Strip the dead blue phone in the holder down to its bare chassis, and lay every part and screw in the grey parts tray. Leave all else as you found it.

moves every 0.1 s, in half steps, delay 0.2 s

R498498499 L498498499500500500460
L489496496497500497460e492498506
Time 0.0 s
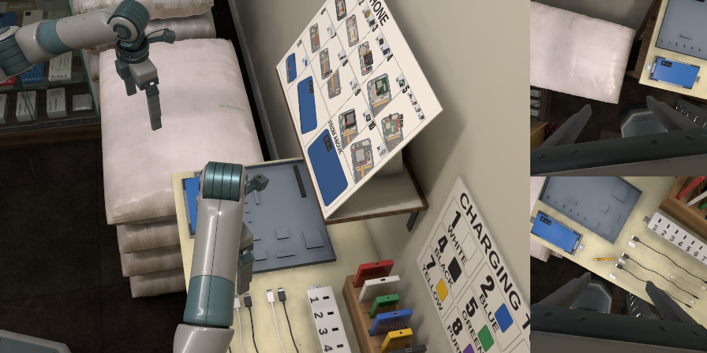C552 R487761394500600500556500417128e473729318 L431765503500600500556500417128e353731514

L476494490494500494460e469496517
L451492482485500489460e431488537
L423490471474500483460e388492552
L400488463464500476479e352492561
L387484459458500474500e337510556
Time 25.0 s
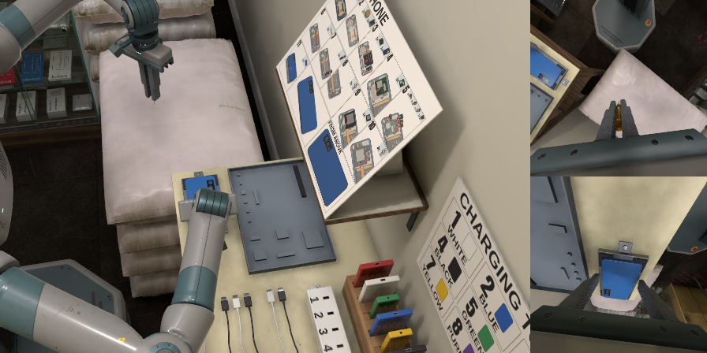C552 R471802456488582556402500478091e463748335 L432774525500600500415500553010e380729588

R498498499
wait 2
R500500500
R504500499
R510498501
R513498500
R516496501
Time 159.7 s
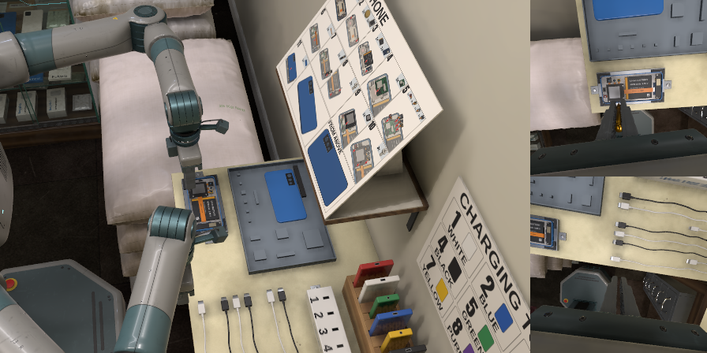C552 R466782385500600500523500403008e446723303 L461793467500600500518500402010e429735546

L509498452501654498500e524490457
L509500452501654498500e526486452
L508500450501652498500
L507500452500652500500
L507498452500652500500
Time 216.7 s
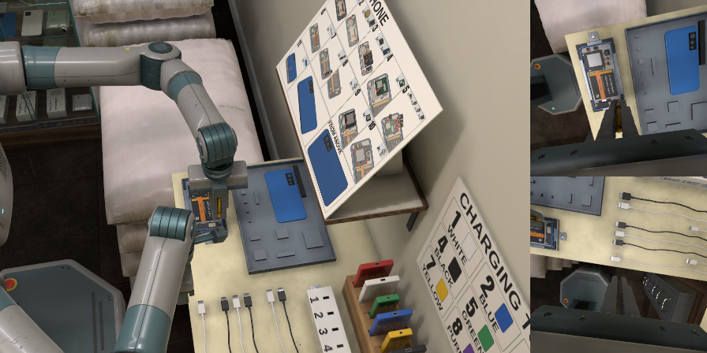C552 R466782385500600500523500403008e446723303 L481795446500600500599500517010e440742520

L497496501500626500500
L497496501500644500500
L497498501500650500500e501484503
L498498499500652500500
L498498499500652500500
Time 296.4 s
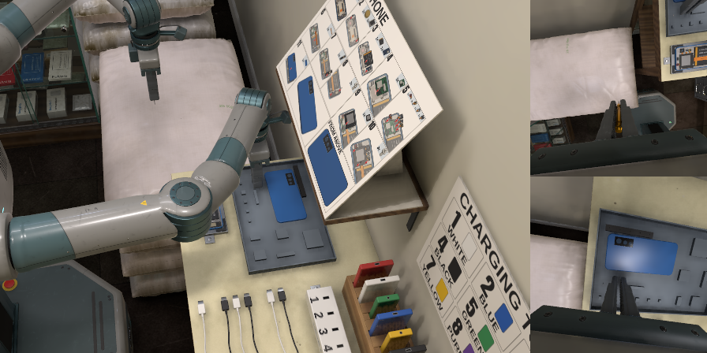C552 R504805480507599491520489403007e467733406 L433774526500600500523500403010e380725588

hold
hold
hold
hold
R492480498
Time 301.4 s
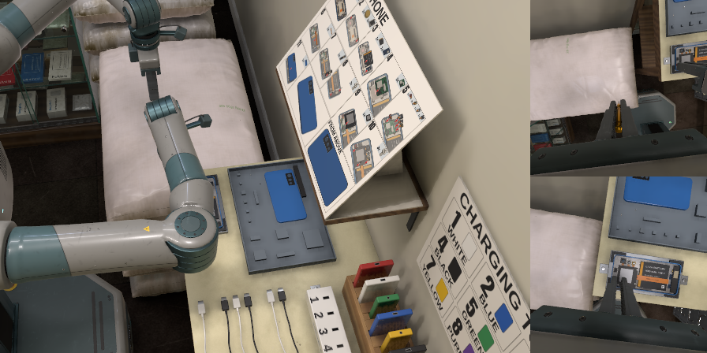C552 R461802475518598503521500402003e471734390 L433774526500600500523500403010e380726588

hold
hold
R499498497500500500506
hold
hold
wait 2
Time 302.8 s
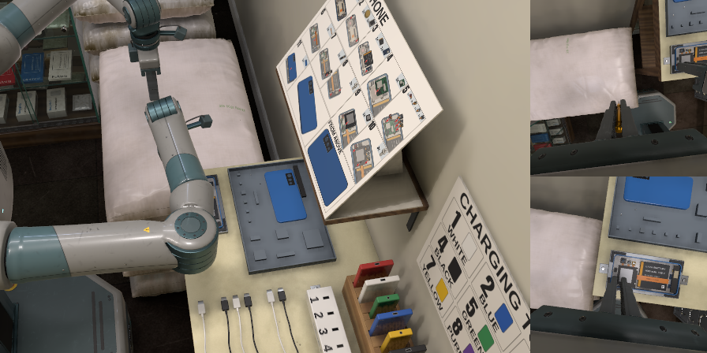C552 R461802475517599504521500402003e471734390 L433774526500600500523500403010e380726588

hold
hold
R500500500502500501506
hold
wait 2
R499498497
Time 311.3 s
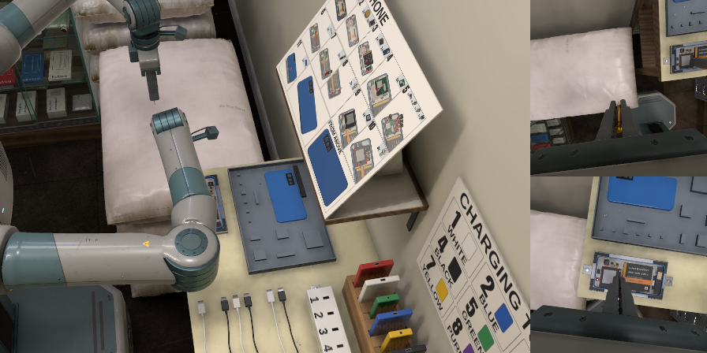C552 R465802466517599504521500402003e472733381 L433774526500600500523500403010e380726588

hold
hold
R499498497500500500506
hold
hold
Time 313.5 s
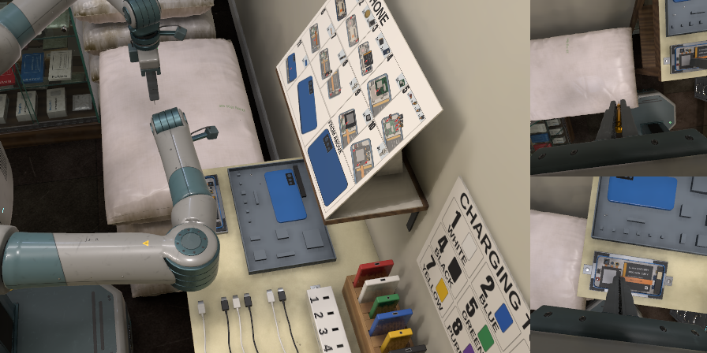C552 R465802466517599503521500402003e472733381 L433774526500600500523500403010e380726588

R500488500
R498488499
hold
R499494497
R499496497
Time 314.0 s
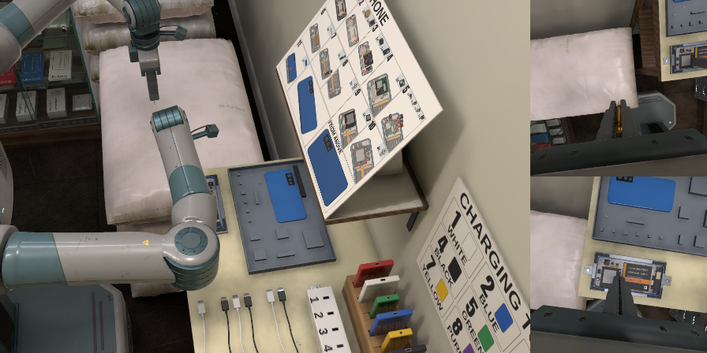C552 R465801466517599503521500402003e472732381 L433774525500600500523500403010e380726588

hold
hold
R518490510
R541484522
R571484540
R594488554
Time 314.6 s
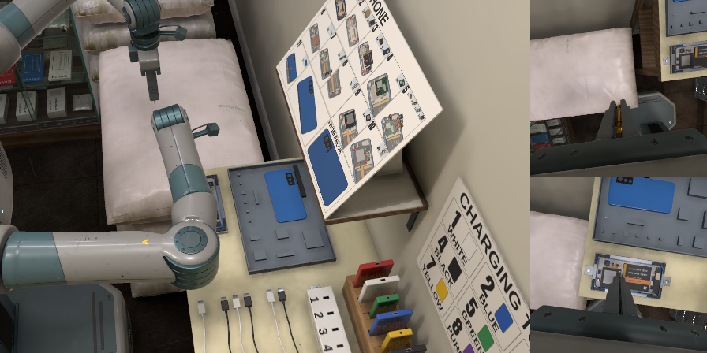C552 R466800466517599503521500402003e472731381 L433774525500600500523500403010e380726588

R612492564
R621494567
R626496571
R624500570
R605514557
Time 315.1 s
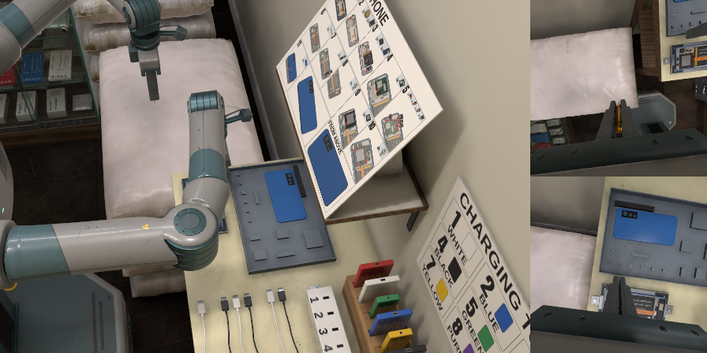C552 R486798478516599503521499402003e471730389 L433774526500600500523500403010e380726588

R581530543
R547536524
R524532510
R508522502
R501514498
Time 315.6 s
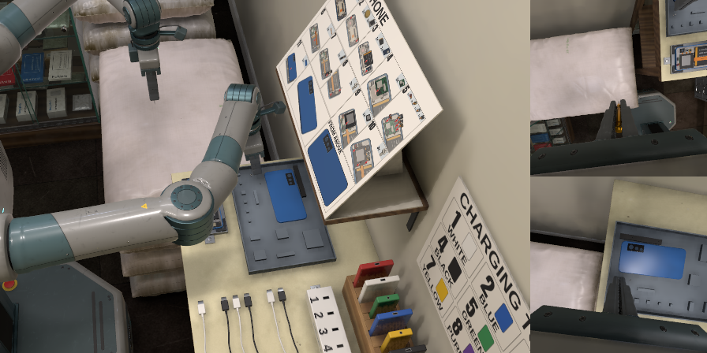C552 R504802488516599503521499402003e468731404 L433774526500600500523500403010e380726588

hold
R499502497501500498506
hold
hold
hold
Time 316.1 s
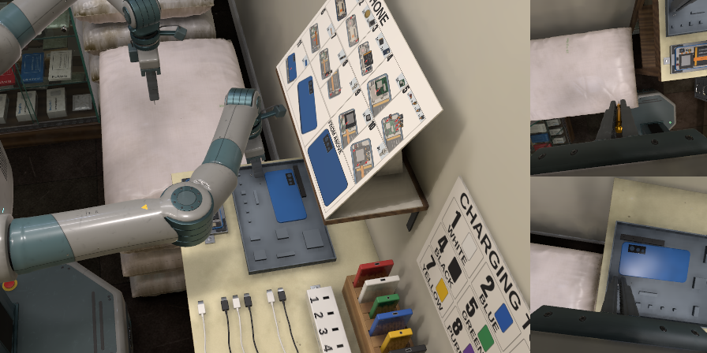C552 R504805488517598503522499402007e468733404 L433774525500600500523500403010e380726588

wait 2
R492478493
R483462486
R454450468
R424454448e517488436
R398466431e518496418
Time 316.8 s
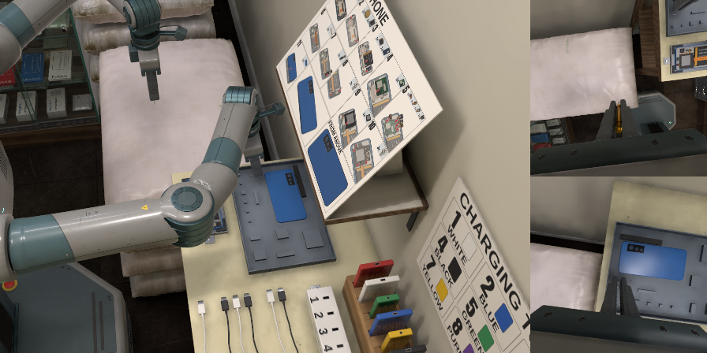C552 R503802487517598503521500402007e468732403 L433774526500600500523500403010e380726588

R385480421e516504417
R381494419e513502420
R388500424e509508434
R412508440e506506449
R440514457e502514467
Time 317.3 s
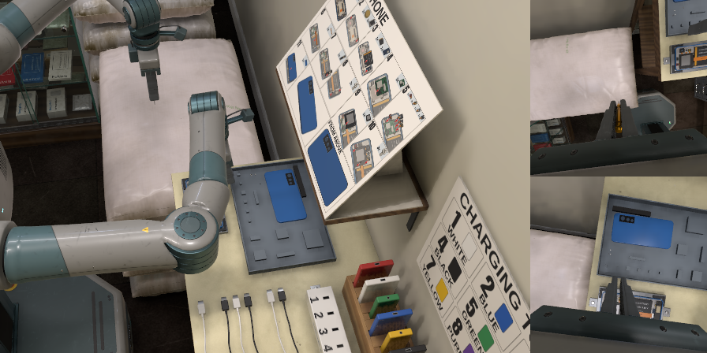C552 R483797474518598504522500402007e471730388 L433774525500600500523500403010e380725588

R466512474e501510484
R483508488
hold
hold
hold
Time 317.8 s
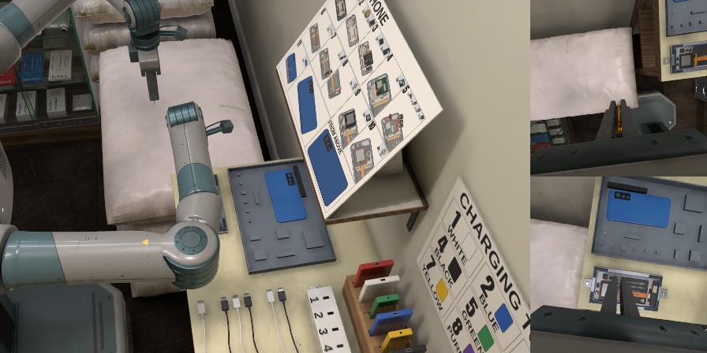C552 R474799468518598504521500402007e472731381 L433774526500600500523500403010e380725588

R497504497
R497510497
R497516497
R497516497
R497512497
R497508497
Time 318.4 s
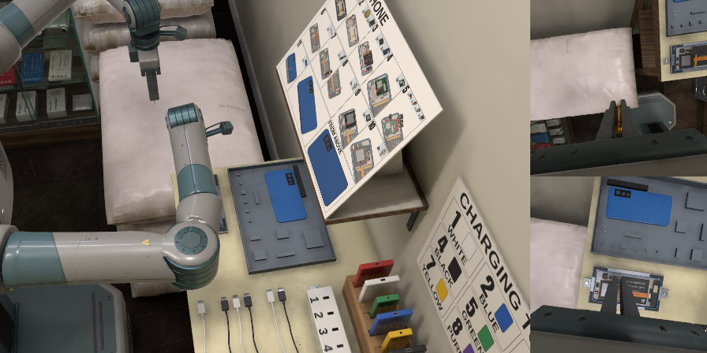C552 R474800468517598503521500402007e472732381 L433774526500600500523500403010e380726588

hold
hold
hold
R499498497502500501503
R499498497502500501503
hold
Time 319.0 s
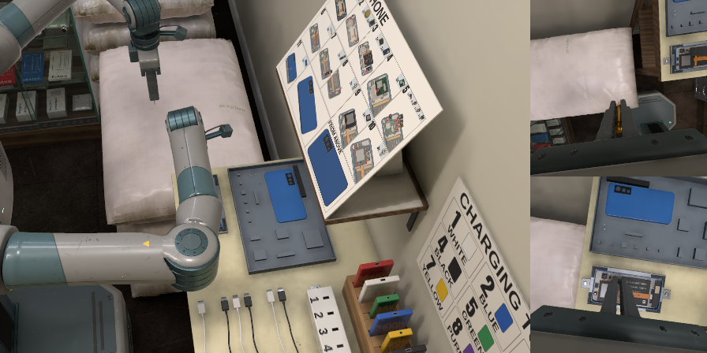C552 R473802468517598503521499402007e472733381 L433774525500600500523500403010e380726588

R499498497500500500496
hold
hold
hold
hold
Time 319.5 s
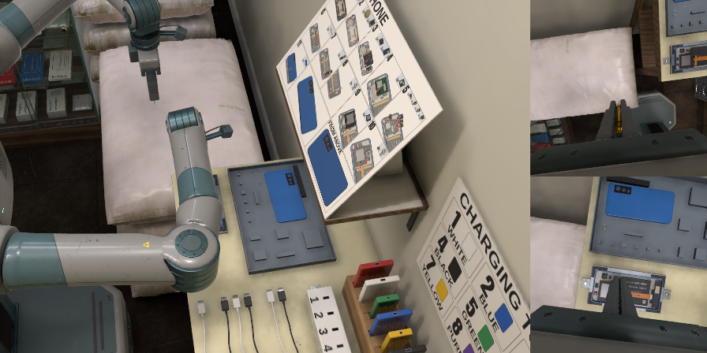C552 R473802468517598504521500402003e472733381 L433774526500600500523500403010e380726588

hold
R499496497
hold
R496494499
R496492499
R496490499
R497490497
R497490497
R497492497
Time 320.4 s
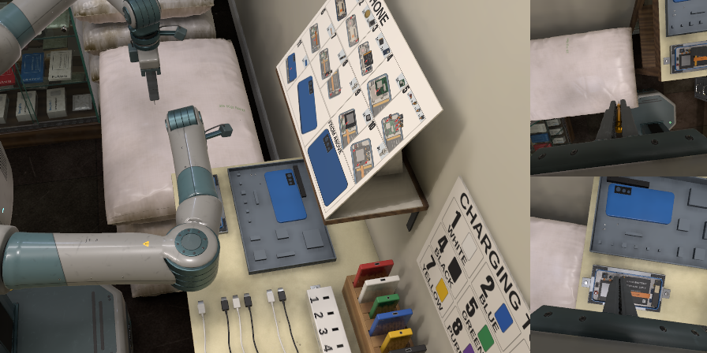C552 R473801468517598504521500402002e472733381 L433774525500600500523500403010e380726588

hold
hold
hold
R499498497500500500507
hold
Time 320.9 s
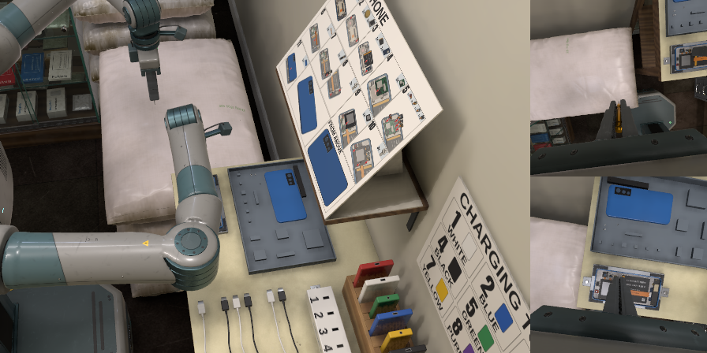C552 R473800468517598504521500402002e472732381 L433774525500600500523500403010e380726588

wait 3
R499502497
R499506497
R501508498
R501508498
R501506498
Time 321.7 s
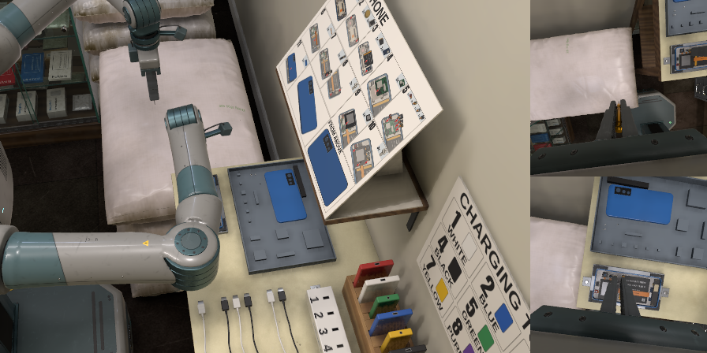C552 R473801468517599504522500402008e472732381 L433774526500600500523500403010e380726588

hold
hold
R499500497500500500503
R499500497500500500503
R499498497500500500495
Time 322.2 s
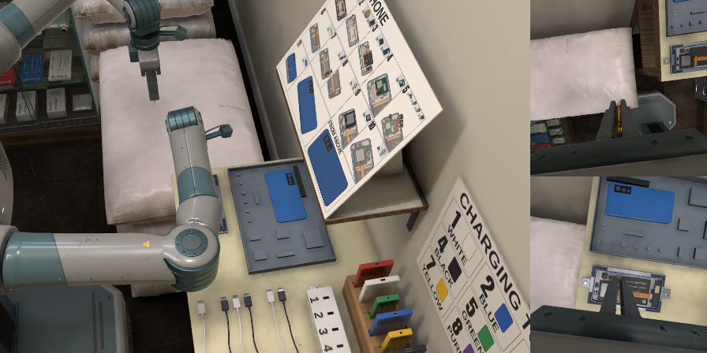C552 R473802468517599503521500402008e472733381 L433774526500600500523500403010e380726588

hold
R499498497
hold
hold
R499498497501500498506
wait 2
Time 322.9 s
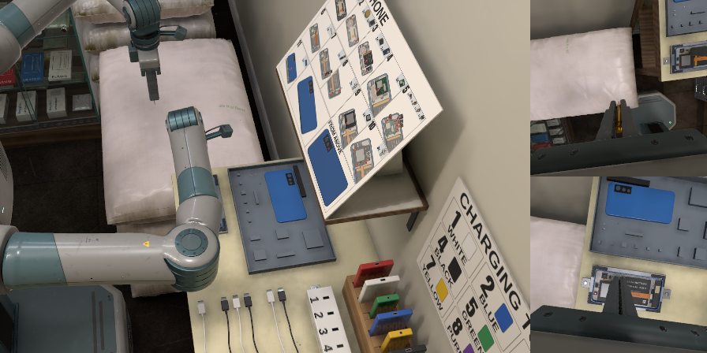C552 R473802468517599503521500402003e472733381 L433774526500600500523500403010e380726588

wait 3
R499498497500500500503
R499498497500500500503
R499498497500500500503
R499498497500500500496
hold
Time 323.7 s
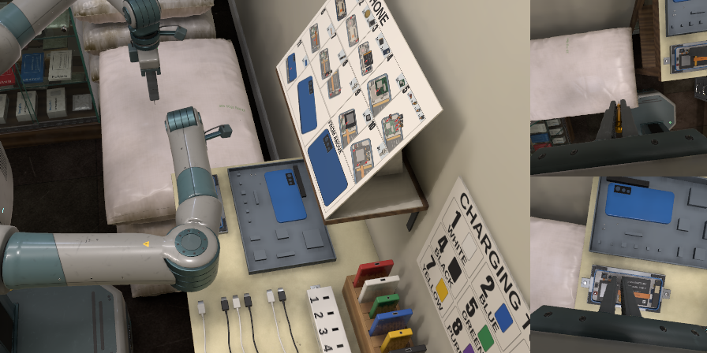C552 R473802467517598503521500402010e472733381 L433774525500600500523500403010e380726588

hold
hold
hold
R499500497500502500506
hold
hold
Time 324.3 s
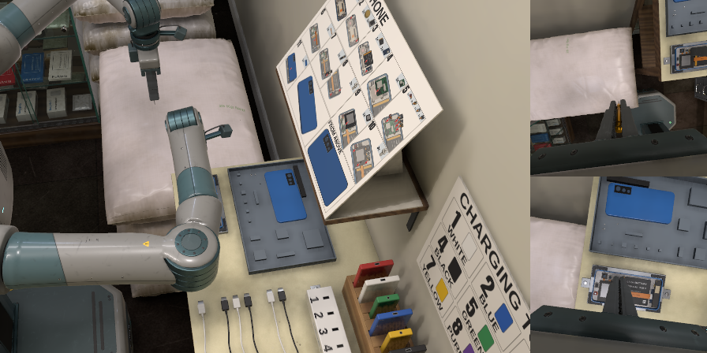C552 R473802468517598504522500402003e472733381 L433774526500600500523500403010e380726588

hold
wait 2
R499498497500498500503
R499498497500498500503
R499498497500500500497
hold
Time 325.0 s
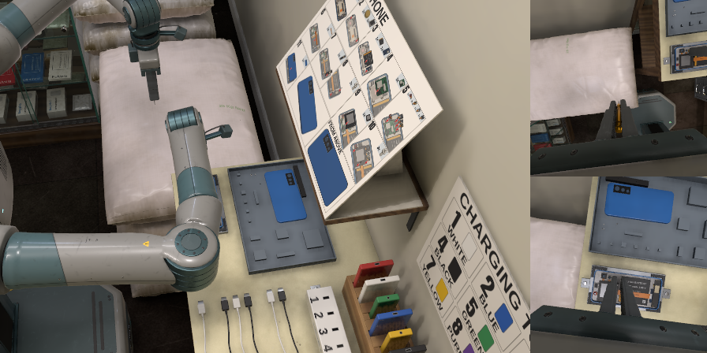C552 R473802467517598503521500402010e472733381 L433774525500600500523500403010e380726588

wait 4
R499496497
hold
R499492497
R499490497
R499488497
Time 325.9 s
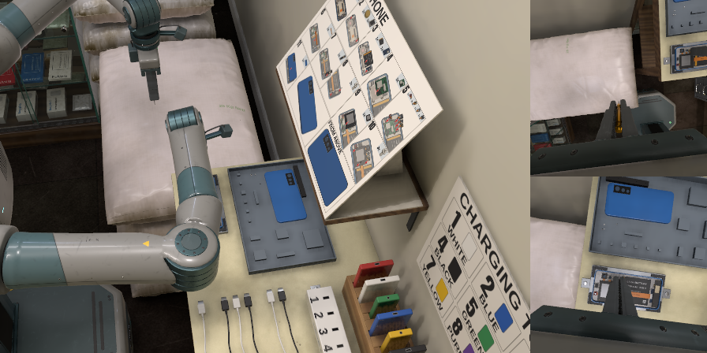C552 R473802468517598503521500402003e472733381 L433774526500600500523500403010e380726588

R499488497
R499490497
hold
hold
hold
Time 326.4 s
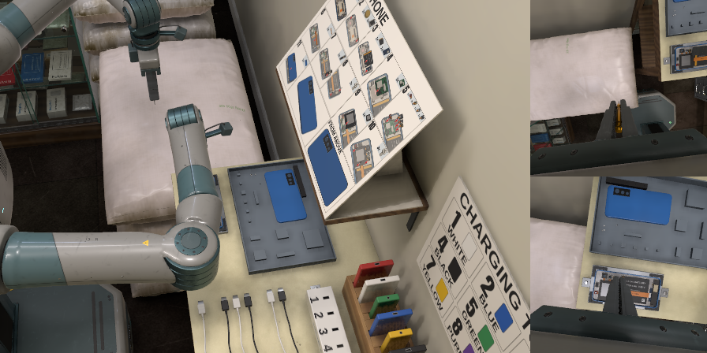C552 R473800467517598503521499402003e472732381 L433774525500600500523500403010e380726588

R497480489 L500500494500508500500
R497464472501500503506 L504502489500518500500
R494452433501498504500 L510504476501542498500
R491450392499498508500 L518504464501566498500
R488456357499498508500 L526508452501590498500
R484466337497500510500 L533510443500606500500
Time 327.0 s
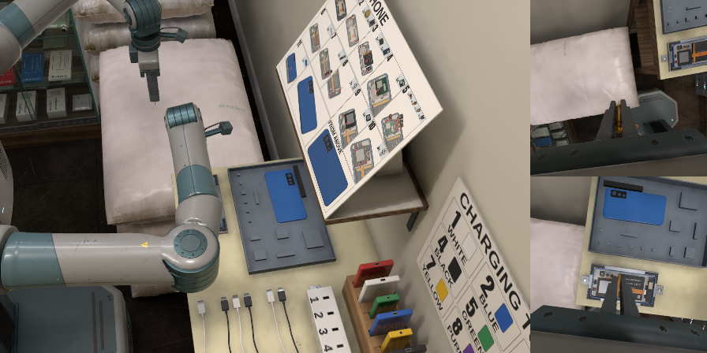C552 R473796464516599503521500402007e472730377 L434775524500600500515500401010e381726588

R482470328496500511500 L536512440500616500500
R481472326496500511500 L537510438500620500500e570512460
R482474324496498511500 L537510436501622498500e565488460
R482476322496498511500 L537510436501624498500e564480460
R485476319496498511500 L539508437501624498500e562484459
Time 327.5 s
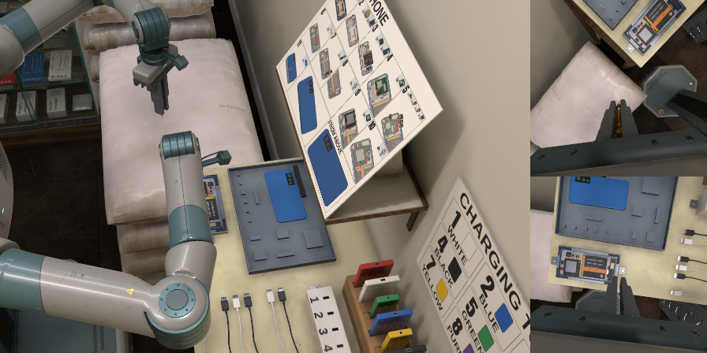C552 R471789434511599503522500402007e469726348 L440777514500600500448499415010e393729582

R485476319496500511500 L537510438501624498500
R485474331496500511500 L539508439501624498500
R487474351497500510500 L537510438501624498500
R488478389498498508500e434488411 L537510438500624500500
R491486424 L536510440500624500500
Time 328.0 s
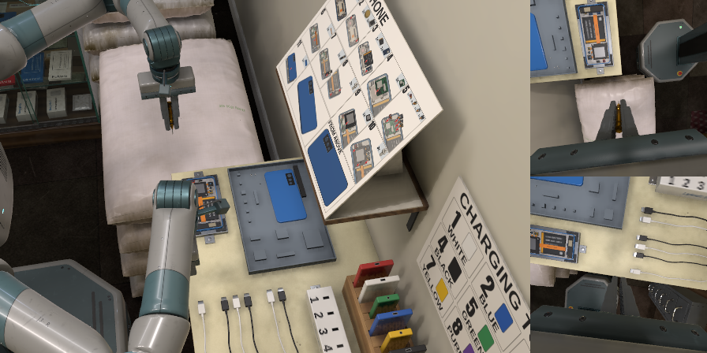C552 R468785400504600501522501403007e455725315 L448779502500600500402500482010e405727574

R493492458 L536510440500624500500
R496496480497500501500 L538510441499624497500
L538510441499624497500
L538510441499624497500
L538510441500624500500e545506447
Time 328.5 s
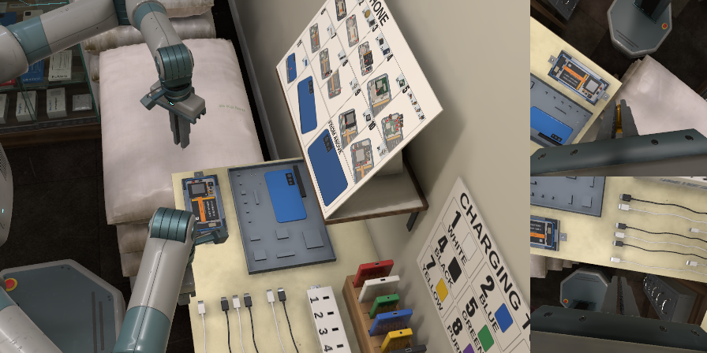C552 R466782384500600501523501403007e445723302 L455781490500600500421499561010e416729563

L538510441500624500500e543504447
L538510441501624498500e544500441
L538512441501622498500e539506445
L537516445501622498500e536506447
L534520448500620500500
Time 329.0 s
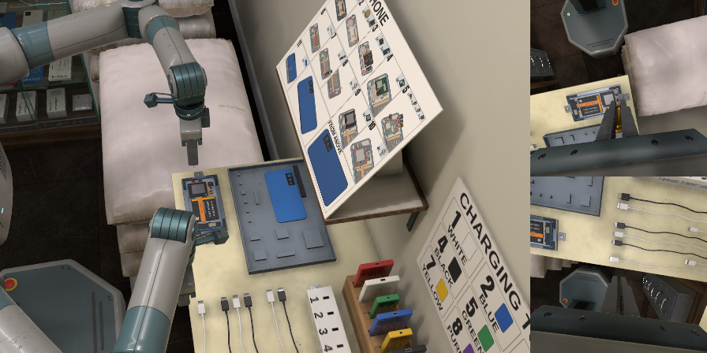C552 R466782384500600500523500403007e445723302 L463784478499600500493500600010e425730552

L527534456498600499500
L522540465498576499500
L513540479498546499500
L505534491
L501522498
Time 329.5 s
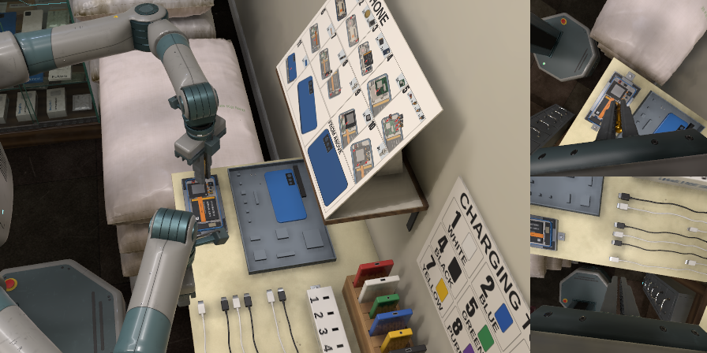C552 R466782384500600500523500403007e445723302 L470789468500600500562500578010e431732543

hold
L497502501
hold
hold
hold
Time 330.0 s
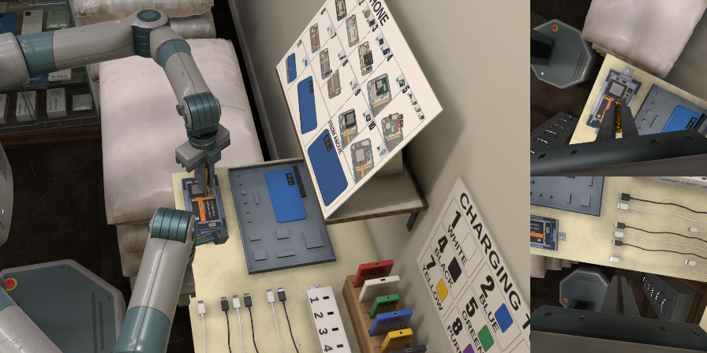C552 R466782384500600500523500403007e445723302 L471794467500600500570500572010e431735542

hold
R496498505 L496498505
hold
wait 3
L497502501500516500500
L497504501500530500500
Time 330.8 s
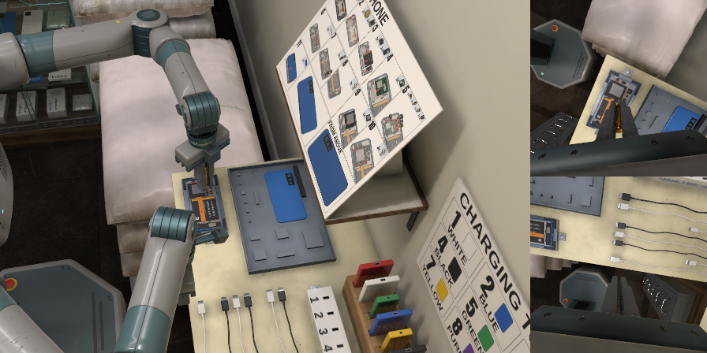C552 R466782384500600500523500403007e446723302 L471794467500600500570500572010e431735542

L497508501500530500500
L498508499500512500500
L498504499500462500500
L498504499500412500500
L498504499500374500500
